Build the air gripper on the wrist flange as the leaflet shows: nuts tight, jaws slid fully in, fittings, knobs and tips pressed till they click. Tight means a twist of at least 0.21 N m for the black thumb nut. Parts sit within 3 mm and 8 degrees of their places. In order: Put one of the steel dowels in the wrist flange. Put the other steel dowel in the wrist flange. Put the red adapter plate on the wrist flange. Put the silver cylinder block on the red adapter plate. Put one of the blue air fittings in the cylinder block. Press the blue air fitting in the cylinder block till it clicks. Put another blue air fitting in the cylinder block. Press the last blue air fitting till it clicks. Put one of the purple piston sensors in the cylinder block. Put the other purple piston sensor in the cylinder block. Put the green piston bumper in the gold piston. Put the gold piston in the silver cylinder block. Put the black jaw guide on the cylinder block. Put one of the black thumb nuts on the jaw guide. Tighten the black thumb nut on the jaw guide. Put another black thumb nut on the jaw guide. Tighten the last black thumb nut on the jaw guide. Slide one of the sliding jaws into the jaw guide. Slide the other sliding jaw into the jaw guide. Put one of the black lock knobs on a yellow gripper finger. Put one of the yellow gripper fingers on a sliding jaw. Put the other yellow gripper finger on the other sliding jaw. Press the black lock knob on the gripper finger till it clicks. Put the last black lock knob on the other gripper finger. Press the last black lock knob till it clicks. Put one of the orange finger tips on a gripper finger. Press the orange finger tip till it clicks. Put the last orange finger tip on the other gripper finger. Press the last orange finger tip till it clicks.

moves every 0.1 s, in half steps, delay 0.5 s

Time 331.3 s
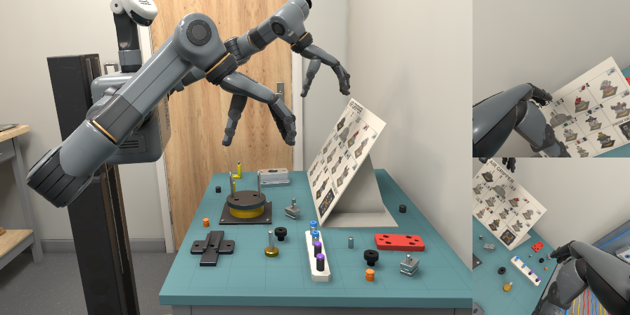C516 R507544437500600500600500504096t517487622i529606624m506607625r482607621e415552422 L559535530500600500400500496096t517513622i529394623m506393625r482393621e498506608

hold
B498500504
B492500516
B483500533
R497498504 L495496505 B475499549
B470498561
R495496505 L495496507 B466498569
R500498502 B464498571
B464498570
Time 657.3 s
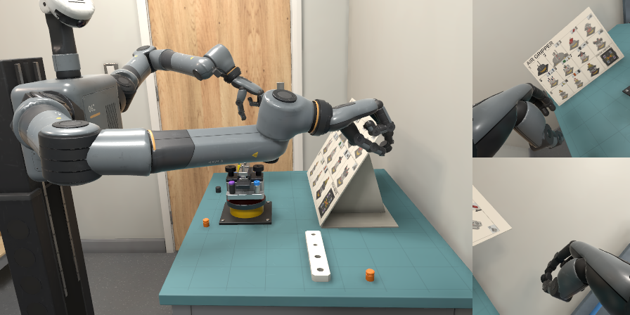C516 R566551434567575501573435521003t517533623i525559625m506545564r486543556e432536400 L509558577500600500400500509041t517482624i526424625m506424625r487460566e414509638

hold
hold
hold
hold
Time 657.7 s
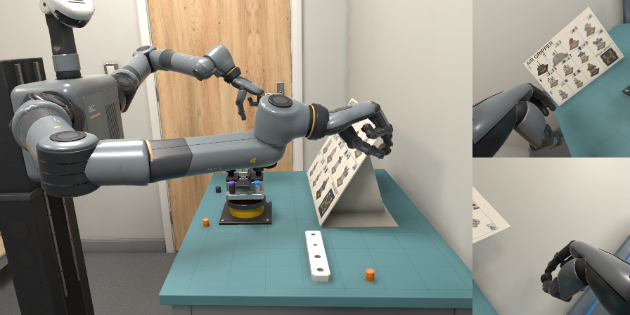C516 R565552433568574501572433520003t517533623i525559625m506545564r486543556e431540399 L509558577500600500400500509041t517482624i526424625m506424625r487460566e414509638

hold
R502500500
hold
R500500500
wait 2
Lt500502500i500497501m500502499
Lt500511501i501488502m500516490
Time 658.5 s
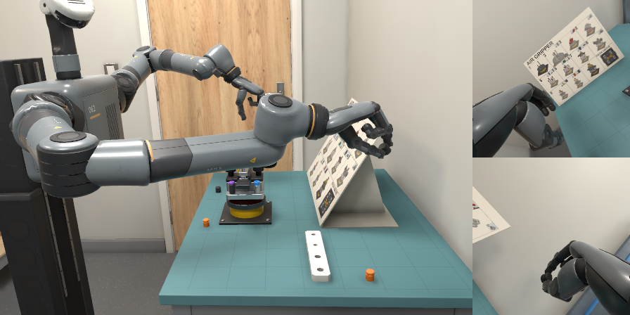C516 R566552433568574501572433520003t517533623i525559625m506545564r486543556e431540400 L509558577500600500400500509041t517482624i526424625m506424625r487460566e414509638

Lt500521501i502478501m500526475
Lt500526498i502476498m500527461
Lt500520497i501483497m500515464
Lm500505481
Lm500502493
Lm500500495
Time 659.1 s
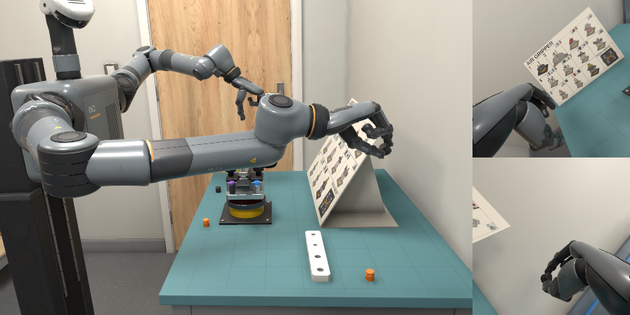C516 R566552433568574501572433520003t517533623i525559625m506545564r486543556e431540399 L509558577500600500400500509050t517493625i527411627m506441613r487460566e414509638

Lt500499500i500502500m500500496
R489510494501506506500 L496510501500510500500t500494502i499507501
R478520487504512513500 L489524502500522500500t500488502i499512501
R470528486505516517500 L485532505500530500500t500484501i499509499
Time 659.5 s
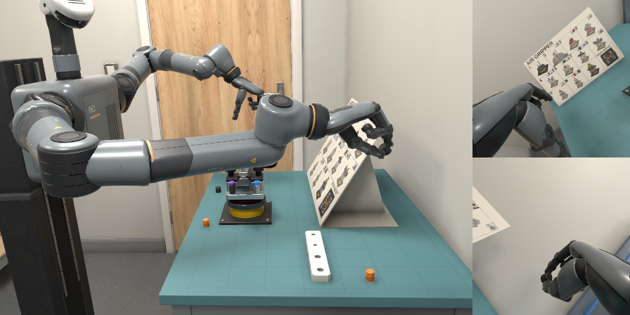C516 R565552433568574501572433520003t517533623i525559625m506545564r486543556e431540399 L509558577500600500400500509070t517512622i529395624m506456579r487460566e414509638

R466530487504516519500 L483532505500536500500
R462534488504514521500 L485530503500538500500t500491499i499506499
R459536490504514523500 L487526502498538500500t500490500i499510500
R456538493501514525500 L489526504498536500500t500487500i499513500
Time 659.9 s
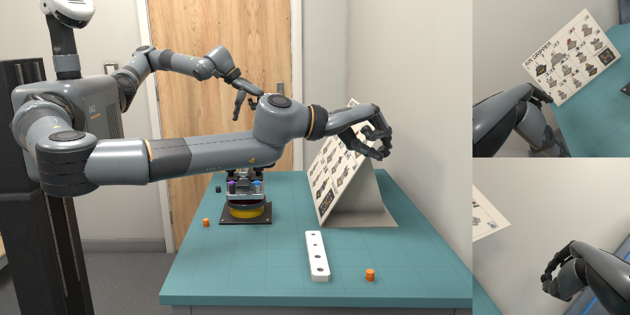C516 R563554432564577499576437516003t517533623i525559625m506545564r486543556e430539398 L508561577500600500401500517060t517507624i528405627m506456575r487460566e412508638

R454540495499512524500 L489524504500536500500t500488500i499512500
R449540498499510526500 L489524504500538500500t500492500i499511500
R445540499498510528500t504520493 L489524502500538500500t500494500i500505500
R441540500498508528500 L491522502500538500500t500503500i500503500
